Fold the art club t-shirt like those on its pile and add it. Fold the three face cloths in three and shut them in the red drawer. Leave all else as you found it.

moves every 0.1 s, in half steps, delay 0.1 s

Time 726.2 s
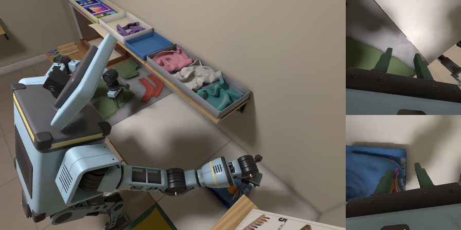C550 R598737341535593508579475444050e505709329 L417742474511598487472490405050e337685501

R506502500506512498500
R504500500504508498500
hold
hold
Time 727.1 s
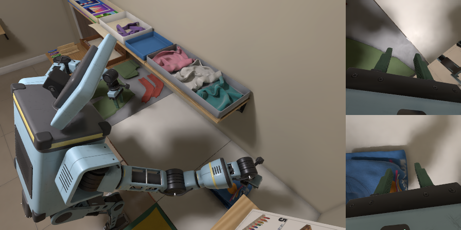C550 R598739340537592509574476437055e504711329 L417742474511598487472490405050e337685501

R486532495
R490534496
R494534498
R496534498
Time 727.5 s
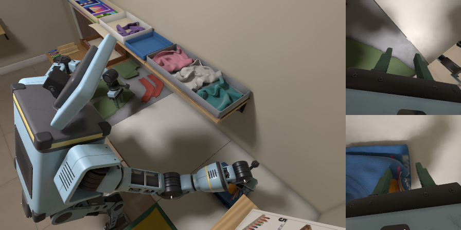C550 R595746339537592509574476437055e501717328 L417742474511598487472490405050e337685501

R496532498
R498526500
R500514500
hold
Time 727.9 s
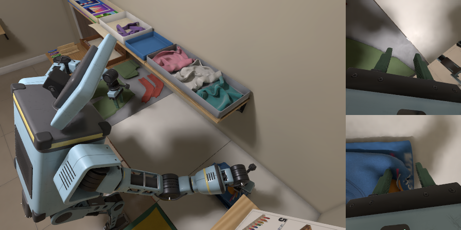C550 R594752339537592509574476437055e499719328 L417742474511598487472490405050e337685501

hold
R500502498498500500491
hold
R500502500
